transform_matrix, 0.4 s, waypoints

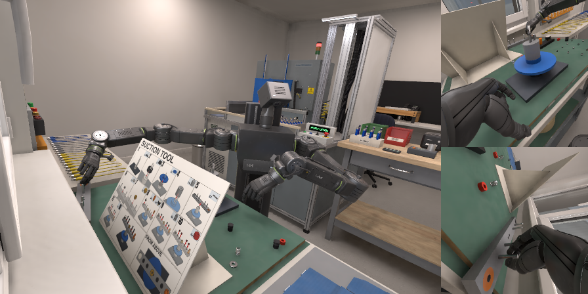R 407 -730 861, 51 -31 -80, 72 66 21, 5, tips 13 30 104, 19 47 106, 5 47 105, -8 34 55, -18 33 50. L 409 -74 867, -34 -19 -92, -50 87 0, 38, tips 13 -5 105, 13 -73 105, 5 -37 62, -9 -34 55, -18 -32 50. Base. Camera 1202 -182 1273, -96 -3 -27, -5 100 8
right matrix: -0.458 0.725 0.515 0.407 0.686 0.657 -0.314 -0.730 -0.565 0.209 -0.798 0.861; gripper: 0.005; thumb: 0.013 0.030 0.104; index: 0.019 0.047 0.106; middle: 0.005 0.047 0.105; ring: -0.008 0.034 0.055; little: -0.018 0.033 0.050
left matrix: -0.796 -0.501 -0.339 0.409 -0.463 0.865 -0.191 -0.074 0.390 0.005 -0.921 0.867; gripper: 0.038; thumb: 0.013 -0.005 0.105; index: 0.013 -0.073 0.105; middle: 0.005 -0.037 0.062; ring: -0.009 -0.034 0.055; little: -0.018 -0.032 0.050
base: 0.000 0.000 0.000

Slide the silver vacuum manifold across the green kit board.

right matrix: -0.459 0.725 0.513 0.401 0.687 0.656 -0.312 -0.732 -0.563 0.209 -0.800 0.861; gripper: 0.003; index: 0.019 0.046 0.105; middle: 0.005 0.045 0.103
left matrix: -0.796 -0.501 -0.339 0.409 -0.463 0.865 -0.191 -0.074 0.389 0.005 -0.921 0.867; thumb: 0.013 -0.004 0.105; middle: 0.005 -0.036 0.062
